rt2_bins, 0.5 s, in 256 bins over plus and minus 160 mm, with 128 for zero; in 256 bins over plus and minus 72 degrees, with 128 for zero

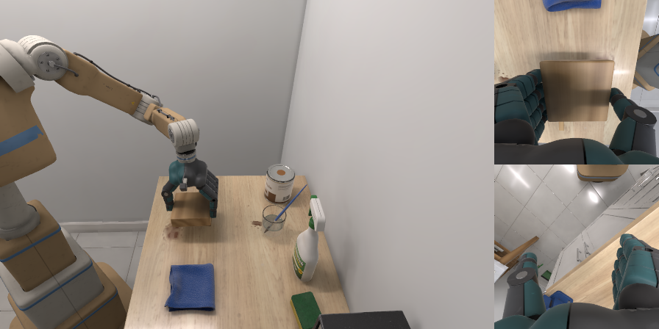R 660 -241 1107, 0 0 -100, 0 100 0, 156, tips 0 -96 181, 43 93 184, 14 93 184, -14 93 184, -43 93 184. L 414 416 1003, 12 -6 -99, -72 -69 -5, 119, tips 0 75 181, 43 -70 184, 14 -70 184, -14 -70 184, -43 -70 184. Camera 982 -21 1757, -48 61 -63, 75 65 6

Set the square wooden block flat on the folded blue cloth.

0 128 128 128 128 128 128 0 128 128 128 128 128 128 128 128 128 128 128 128 128 128 128 207 79 139 126 128 134 85 128 128 128 128 128 128 128 128 128 128 128 128 128 128 128
